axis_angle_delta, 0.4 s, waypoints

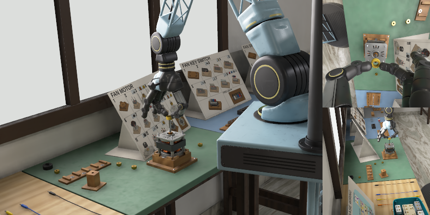R 531 -270 988, 0 0 -100, 96 -28 0, 18, tips 0 -23 158, 30 100 173, 0 18 160, -30 100 174. Base. Camera -184 1257 1524, 42 -86 -29, -90 -42 -6

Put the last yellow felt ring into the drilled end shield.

position: 0.0 0.0 -2.5; gripper: 0.3; thumb: 0.0 0.2 -0.1; index: 0.0 0.0 0.0; middle: 0.0 -0.4 -0.2; ring: 0.0 0.1 0.0
base: 0.0 0.0 0.0
